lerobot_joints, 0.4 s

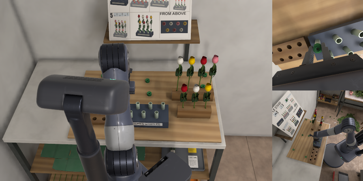R joints 40 39 94 0 48 5, 392 -278 916, 0 0 -100, -71 -71 0, 25. Torso joints 529. Base. Camera -423 293 2014, 54 -43 -72, -66 -75 -5
{"j1.pos": 40.0, "j2.pos": 38.5, "j3.pos": 93.6, "j4.pos": -0.1, "j5.pos": 47.8, "j6.pos": 5.1, "grip.pos": 23, "t1.pos": 528.8, "forward.pos": 0.0, "left.pos": 0.0, "turn_left.pos": 0.0}

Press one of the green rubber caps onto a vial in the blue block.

{"j1.pos": 39.8, "j2.pos": 39.7, "j3.pos": 93.7, "j4.pos": -0.1, "j5.pos": 46.6, "j6.pos": 5.2, "grip.pos": 0, "t1.pos": 528.8, "forward.pos": 0.0, "left.pos": 0.0, "turn_left.pos": 0.0}
